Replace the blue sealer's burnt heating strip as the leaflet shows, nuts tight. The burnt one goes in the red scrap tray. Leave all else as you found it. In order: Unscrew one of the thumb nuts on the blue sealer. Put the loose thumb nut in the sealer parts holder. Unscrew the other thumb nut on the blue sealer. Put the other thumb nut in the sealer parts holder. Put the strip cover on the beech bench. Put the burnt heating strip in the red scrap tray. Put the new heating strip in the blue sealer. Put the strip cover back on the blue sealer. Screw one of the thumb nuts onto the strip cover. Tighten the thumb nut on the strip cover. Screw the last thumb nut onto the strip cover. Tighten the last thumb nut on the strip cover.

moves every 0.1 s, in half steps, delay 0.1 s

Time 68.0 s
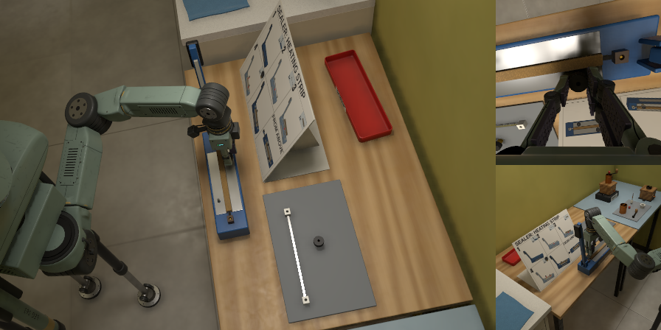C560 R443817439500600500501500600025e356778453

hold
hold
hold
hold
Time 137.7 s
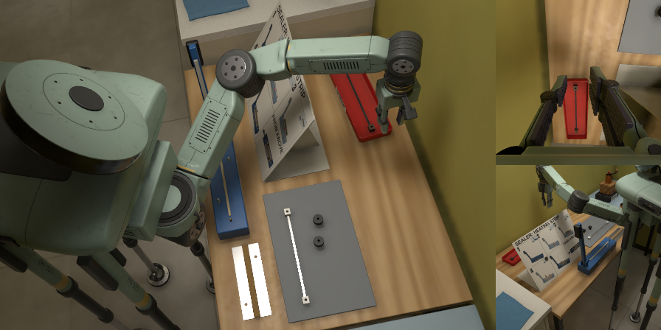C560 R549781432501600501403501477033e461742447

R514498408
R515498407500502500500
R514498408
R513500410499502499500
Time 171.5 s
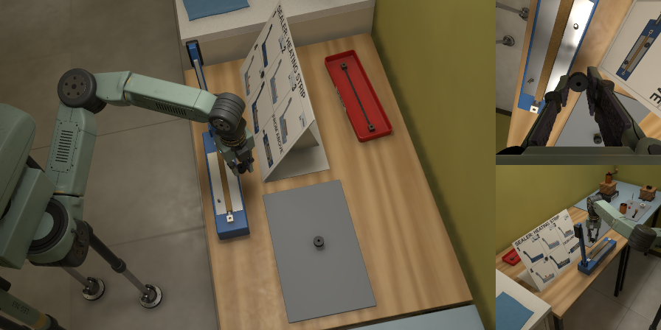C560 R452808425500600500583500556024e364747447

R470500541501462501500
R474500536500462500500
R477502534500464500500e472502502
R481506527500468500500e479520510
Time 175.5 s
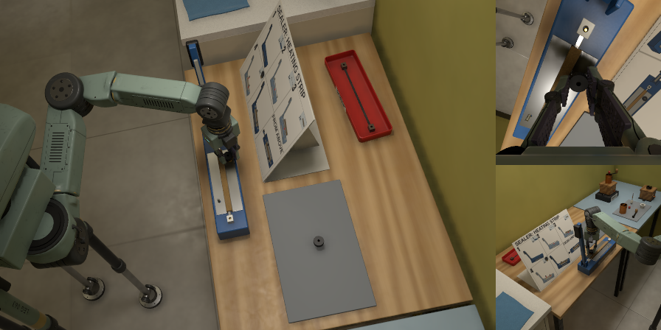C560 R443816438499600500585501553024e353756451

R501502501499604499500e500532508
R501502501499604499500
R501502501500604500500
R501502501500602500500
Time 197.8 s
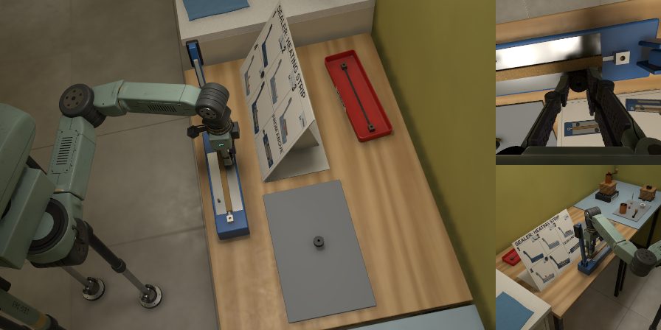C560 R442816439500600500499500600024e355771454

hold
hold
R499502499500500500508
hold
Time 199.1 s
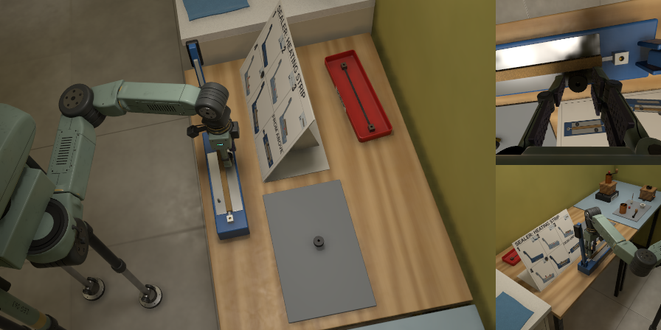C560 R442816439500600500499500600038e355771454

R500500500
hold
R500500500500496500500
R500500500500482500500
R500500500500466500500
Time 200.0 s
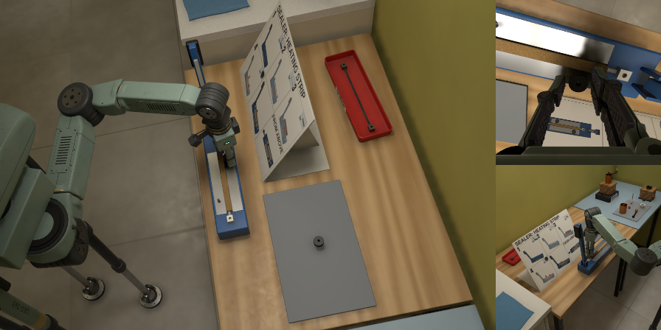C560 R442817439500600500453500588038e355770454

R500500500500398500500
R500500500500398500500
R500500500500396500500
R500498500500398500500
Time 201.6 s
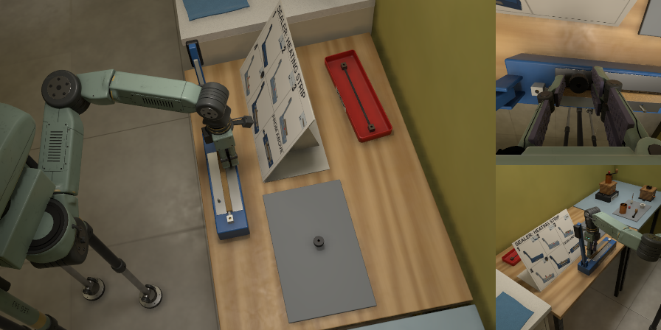C560 R442817439500600500534500406038e353751450

R500500500500396500500
R500498500501398501500e501504501
R499498499500396500500
R500502500500396500500e499494499
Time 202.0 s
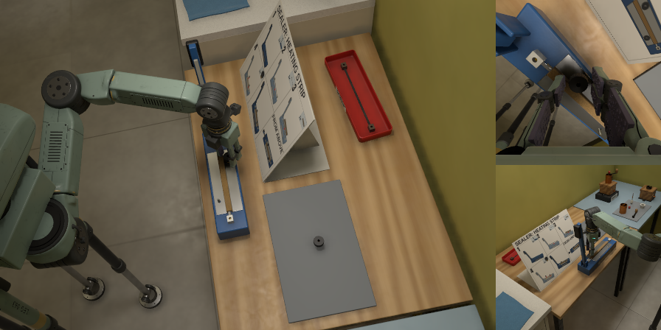C560 R443816439500600500589500455038e353751450

R500500500500396500500e501506501
R501500499500398500500e503510503
R500500500500396500500
R500498500500398500500
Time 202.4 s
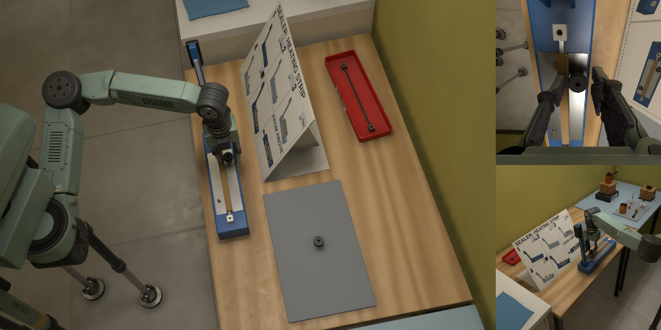C560 R443817439500600500596500529038e353752450

R499500499500406500500
R500500500500416500500e503494497
R500500500500432500500e503516506
R500500500500452500500
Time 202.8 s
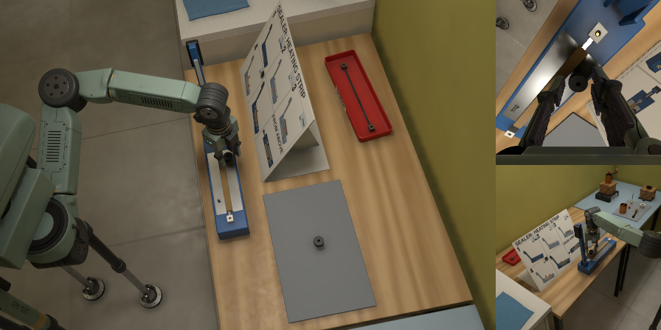C560 R443816439500600500558500581038e353748449

R500500500500474500500
hold
hold
R501500501500502500462
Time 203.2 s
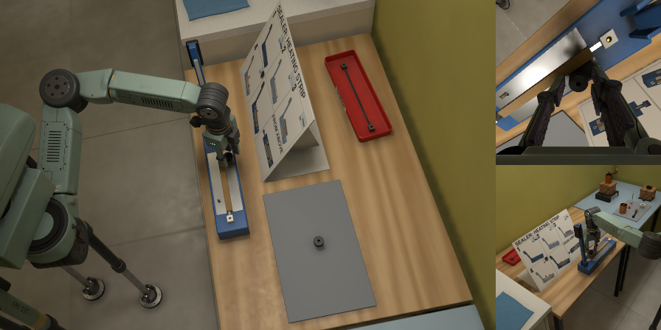C560 R443816439500600500544500590038e353749449

hold
R500500500
hold
hold
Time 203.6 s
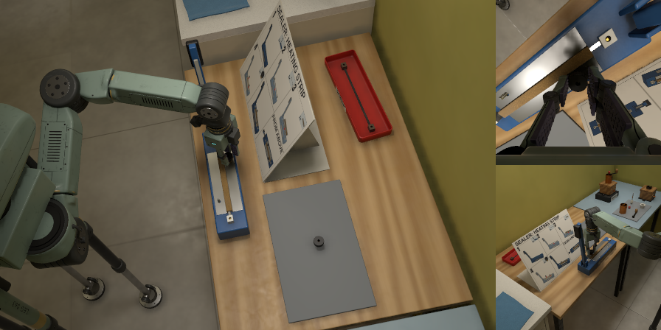C560 R443816439500600500544501590025e353749449

hold
hold
hold
hold
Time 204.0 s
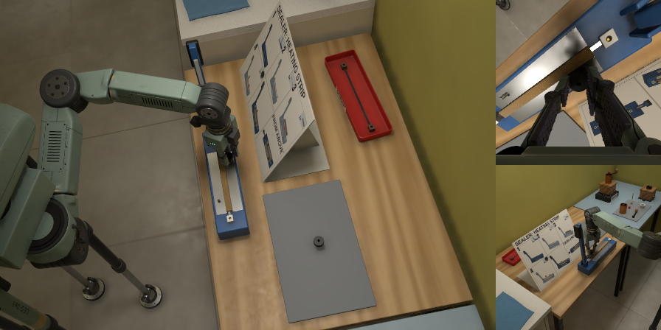C560 R443816439500600499544501590024e353749449

hold
R500498503500516500500
R500498503500536500500
R500498503500558500500
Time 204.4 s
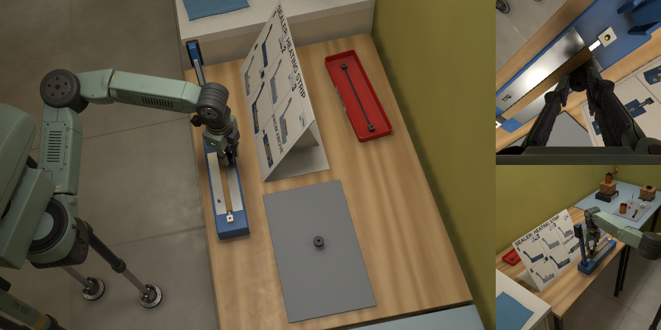C560 R443816438500600499551501586024e353749449

R500500503500574500500
R500500503500588500500
R500500503500600500500e501532510
R501500501500604500500
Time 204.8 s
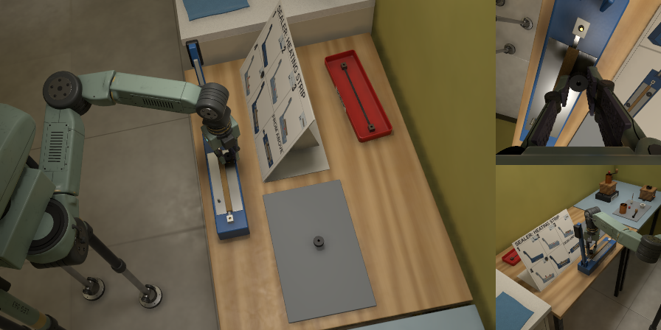C560 R442817438500600500589501546024e353753450

R501500501500606500500
R503500503500606500500
R503500503499604499500
R503500503499604499500
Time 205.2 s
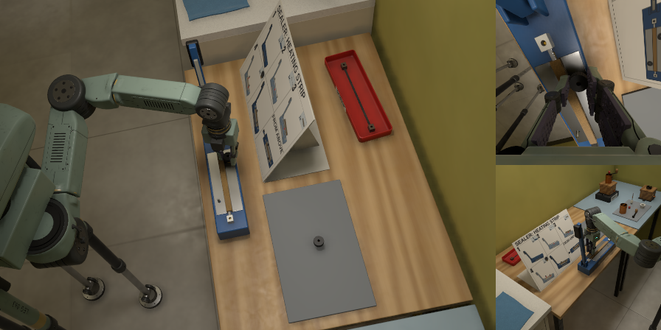C560 R442817438499600500596501472024e353759452

R504500501500604500500
R504500501500606497500
R504500501499604499500
R504498501499604499500
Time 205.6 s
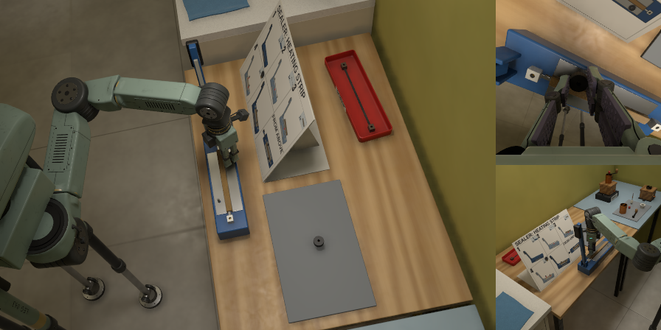C560 R442817438499600500551500414024e354763453

R503498500499606499500
R503498500500604497500
R503498500499604499500e501528504
R503498500499606499500
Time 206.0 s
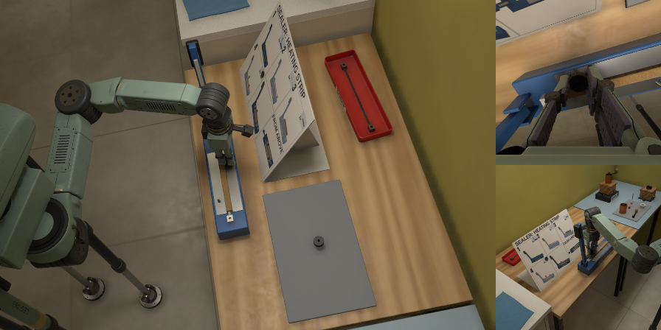C560 R442817439499600500478500402024e354767454

R503498500499604499500
R501498499499606499500e496488499
R501498499497604500500e497478497
R501498499497604500500
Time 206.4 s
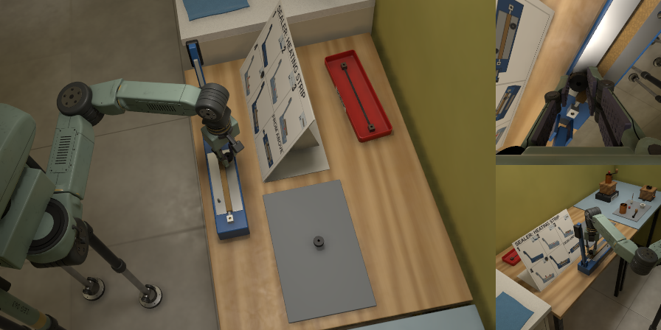C560 R442817439500600501417500444024e354769454

R501498499497604500500
R501498499499604501500
R500498497499602501500
R500498497500602500500e496484499
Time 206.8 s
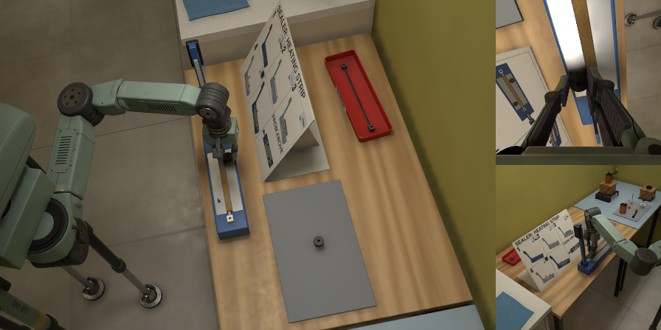C560 R442817439500600500402500517024e355770454

R499498499500602500500
R499498499499604501500
R499498499499600501500
R499498499500594500500
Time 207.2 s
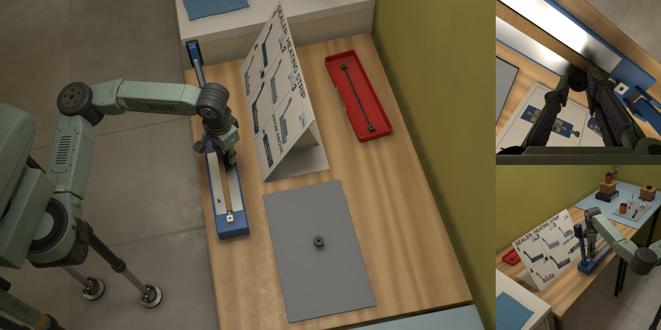C560 R443817439500600500439500579024e354769454

R500498500500586500500
R500498500500568500500
R499498501500546500500
R499498501500526500500
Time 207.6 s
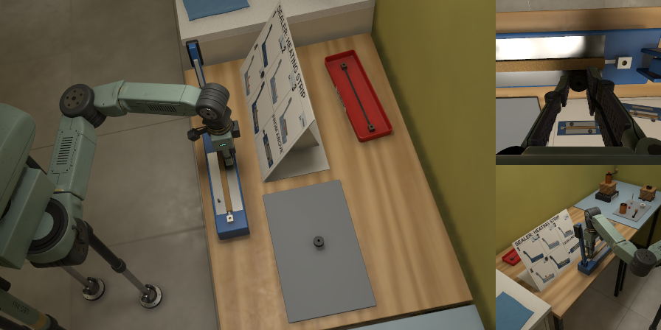C560 R443817439500600500491500600024e355772454

hold
hold
R499498501500500500514
R500498500500500500506
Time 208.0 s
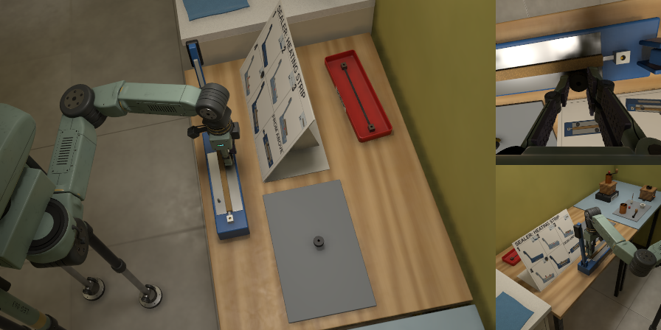C560 R443817439500600500499500600024e355772454

hold
hold
R500502500500500500508
hold
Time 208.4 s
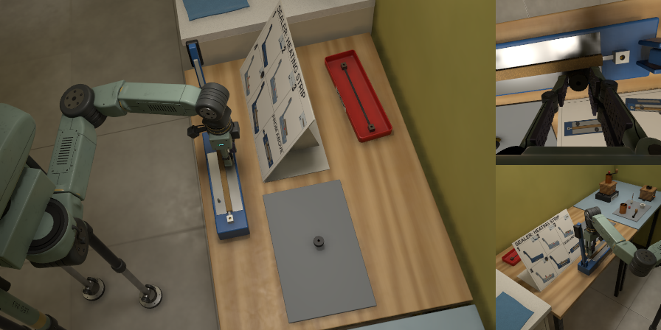C560 R443816439500600500499500600030e355772454

R500500500
hold
hold
hold
R500500500500482500500
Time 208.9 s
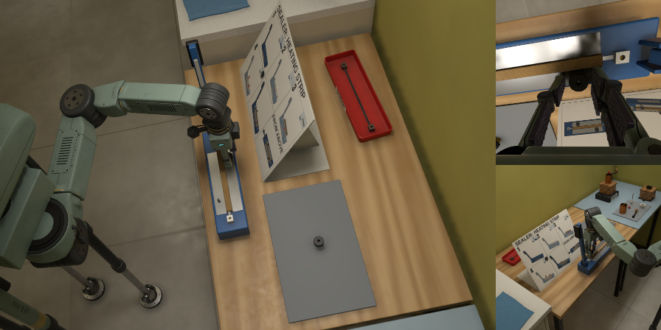C560 R443816439500600500499500600038e355772454

R500500500500462500500
R500502500500442500500
R500502500500426500500
R500500500500412500500
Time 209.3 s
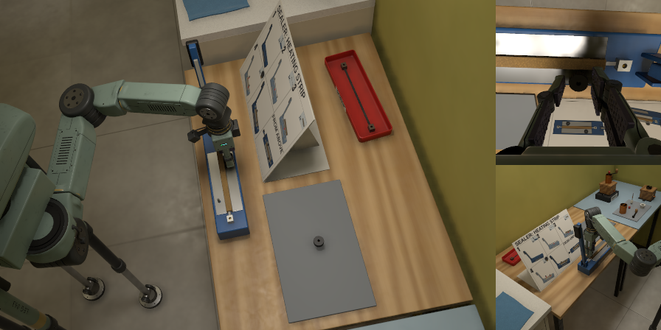C560 R443817439500600500474500597038e355771454

R500500500500402500500
R500500500500398500500
R500500500500396500500
R500500500500396500500
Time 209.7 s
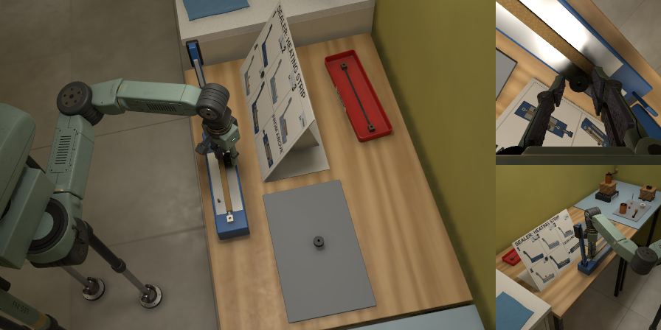C560 R442817439500600500419500558038e355768454

R500500500500398500500
R500500500500398500500
R500500500500396500500
R499500501500396500500
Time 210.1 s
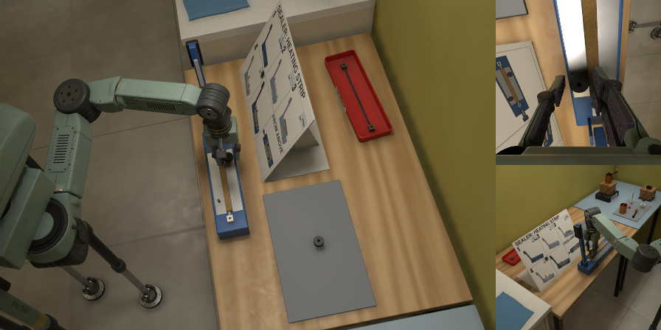C560 R442817439500600500401500487038e354764453

R499498501500396500500
R499500501500396500500
R501500501500398500500
R501500499500396500500
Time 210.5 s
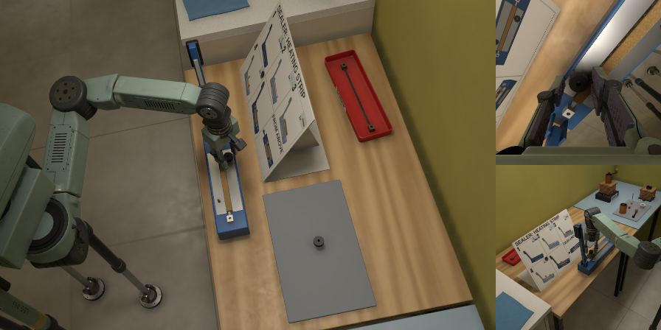C560 R442817439500600500437500422038e353760452

R500500500500396500500
R500500500500400500500
R500500500500398500500
R500500500500396500500
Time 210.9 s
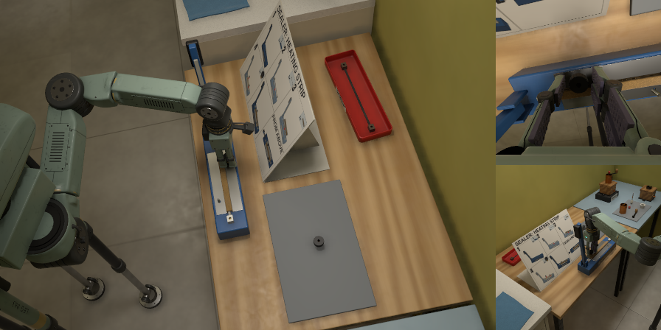C560 R442817439500600500507500400038e353755451

R500498500500396500500e500484494
R500498500501396501500e500500500
R500500500500398500500
R500500500500396500500e500500500
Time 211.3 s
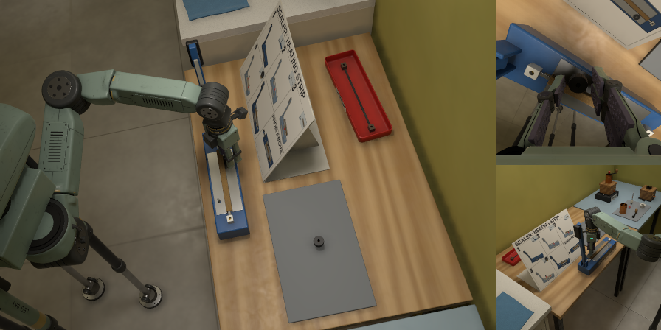C560 R443817439500600500573500432038e353752450

R499500501500396500500e501504501
R500500500500396500500
R500500500501396501500e500500500
R500500500500396500500e501508501
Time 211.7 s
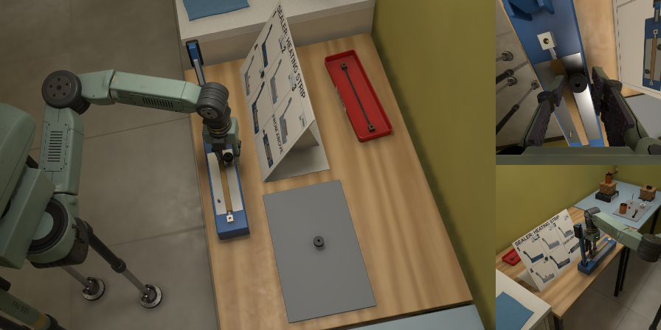C560 R443817439500600500600500501038e353751450

R501500499500398500500
R500500500500406500500
R499500499500416500500e502480493
R500500500500432500500
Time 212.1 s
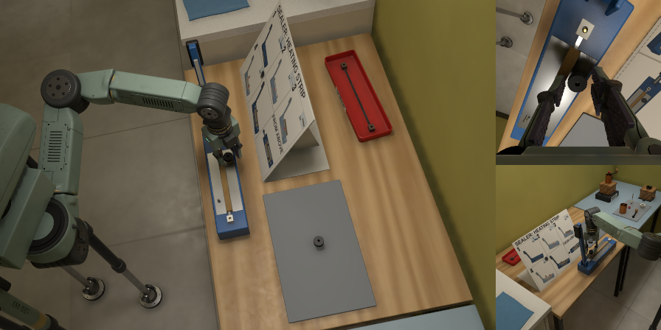C560 R443817439500600500574500567038e353749449

R500500500500454500500
R500500500500474500500
hold
hold
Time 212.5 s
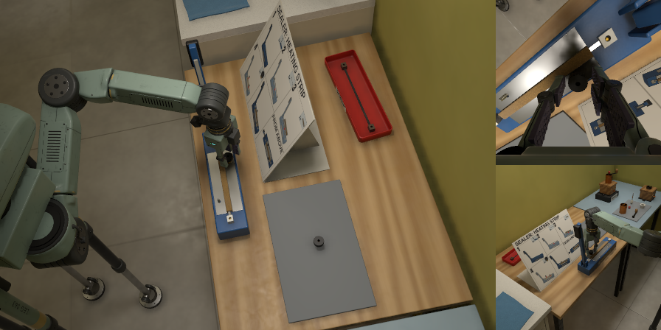C560 R443817439500600500544500590038e353747448

R500500500500500500462
hold
hold
hold
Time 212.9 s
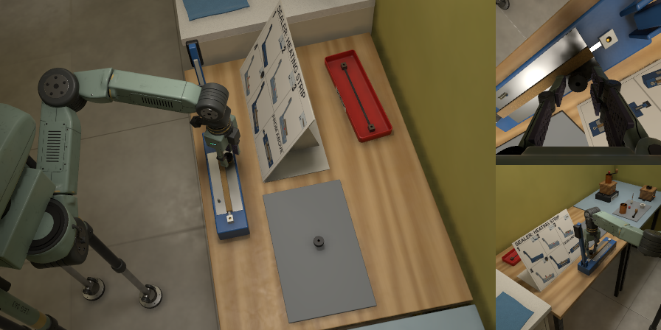C560 R443817439500600500543500590034e353747448

hold
hold
hold
hold
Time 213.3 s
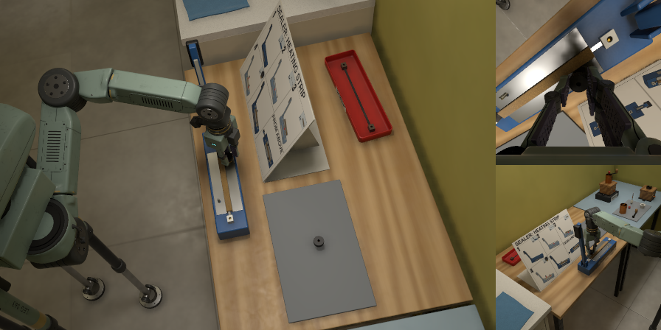C560 R443817439500600500544500590024e353747448

hold
hold
R501500501500516500500
R501498501500532500500
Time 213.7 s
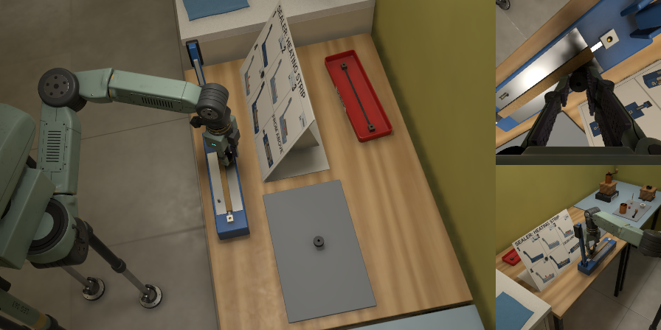C560 R443817439500600500544500590024e353747448

R501498501500552500500
R501498501500568500500
R501498501500580500500
R501498501500588500500
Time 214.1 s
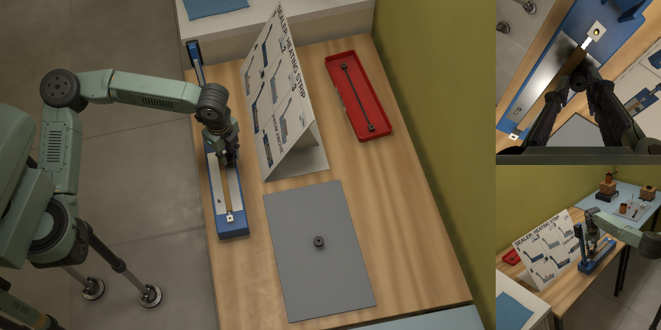C560 R443817438500600500571501570024e353749449

R501498501499592499500
R501498501499594499500e501532510
R501498501500594500500
R501498501500592500500
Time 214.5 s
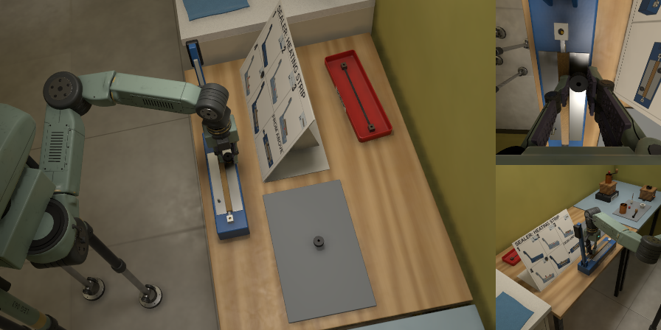C560 R442817438500600500599500512024e353755451

R501498501500586500500
R501498501500576500500
R501498501500562500500
R503498500500544500500
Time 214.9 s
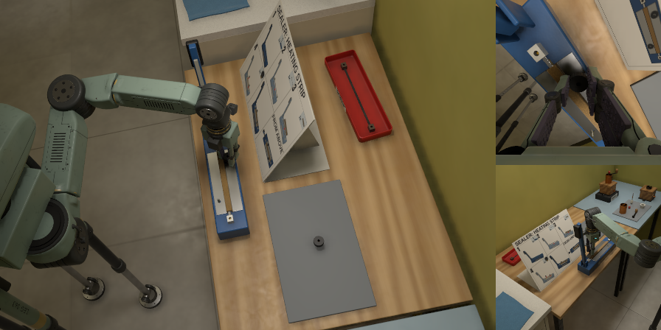C560 R442817438499600500588500453024e353759452

R503498500500526500500
hold
hold
R503498500500506500500
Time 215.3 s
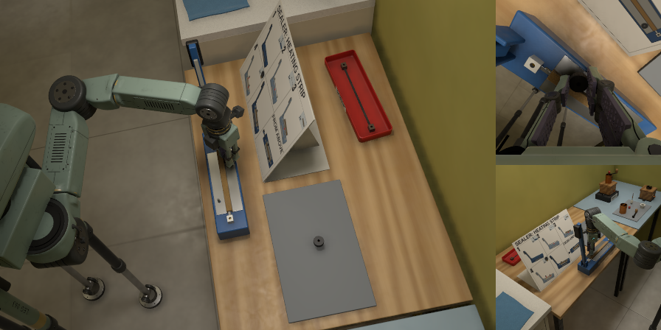C560 R442817438499600500577500436024e353760452

R503498500500510500500
R503498500500516500500
R503498500500522500500
R503498500500520500500
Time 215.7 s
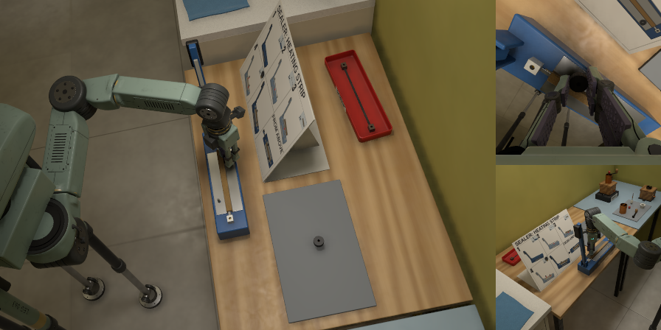C560 R442817438499600500572500431024e353761452

R503498500499514499500
R503498500499508499500
hold
hold
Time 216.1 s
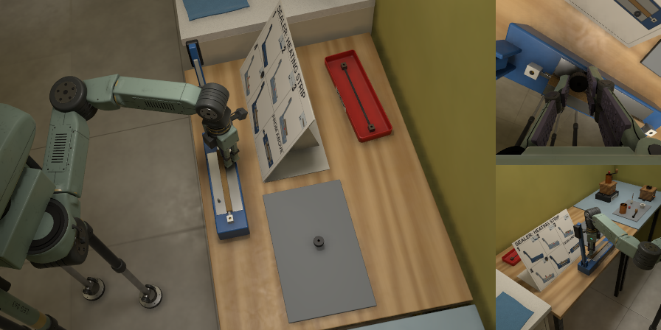C560 R442817438499600500565500424024e353761453

R503498500500516500500
R503498500500528500500
hold
R503498500499508499500
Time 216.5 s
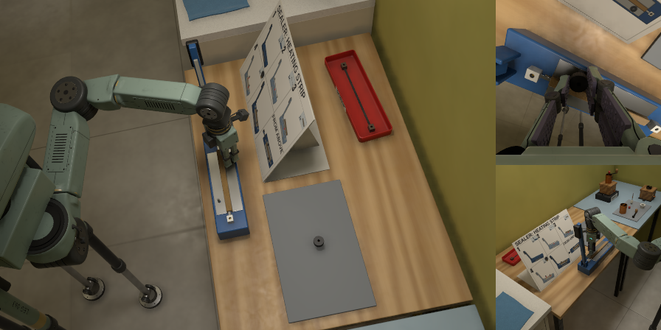C560 R442817438499600500558500418024e354762453

hold
hold
R503498500501516499500
R503498500501528499500
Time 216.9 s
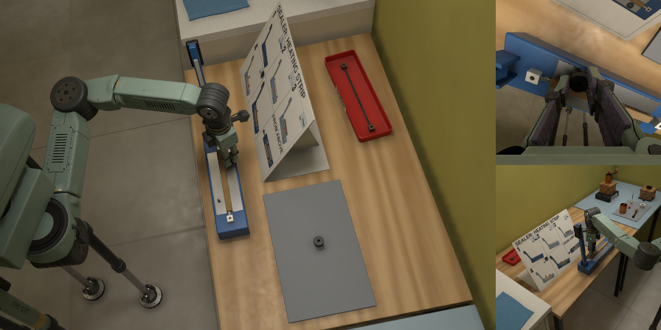C560 R442817438499600500555500417024e354762453

R503498500499522499500
hold
hold
R503498500501516499500
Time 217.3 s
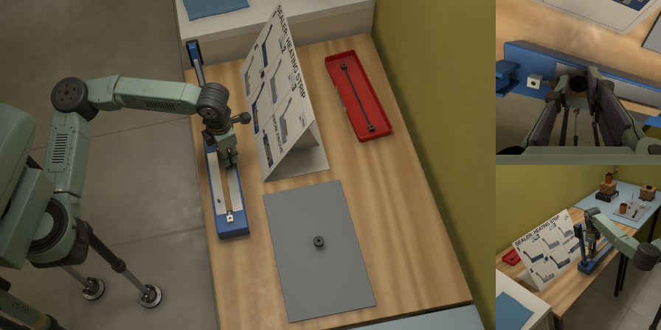C560 R442817439499600499545500410024e354763453

R503498500501526499500
R503498500501522499500
hold
hold
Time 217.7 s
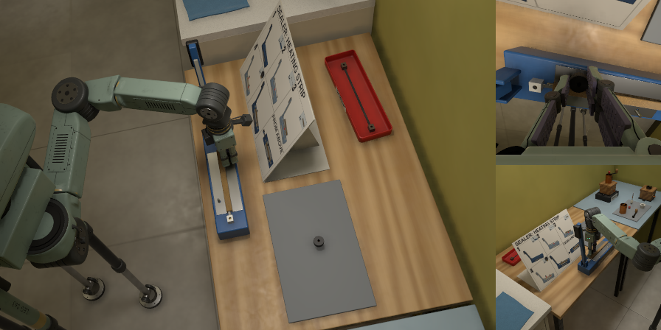C560 R442817439499600500535500406024e354763453

R501498499499516499500
R501498499499528499500
R501498499500524500500
hold
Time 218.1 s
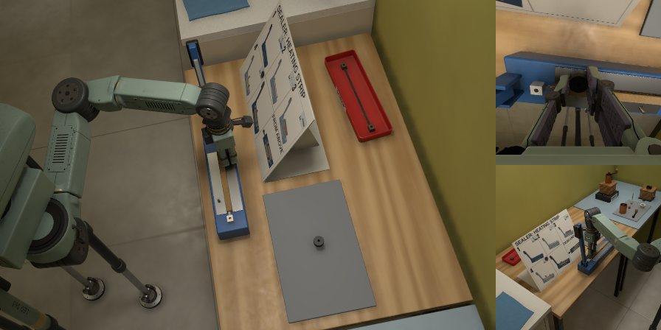C560 R442817439499600500525500403024e354764453

hold
R500498500499516499500
R500498500499528499500
R500498500500522500500
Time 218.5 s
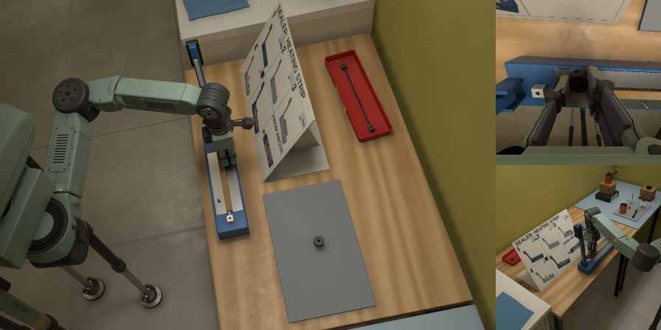C560 R442817439500600500518500402024e354764453

hold
hold
R500498500500502500515
R500498500500502500514
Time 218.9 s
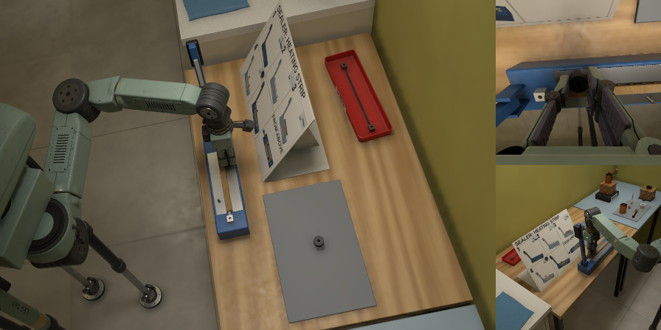C560 R442817439500600500510500400024e354764453

hold
hold
hold
hold
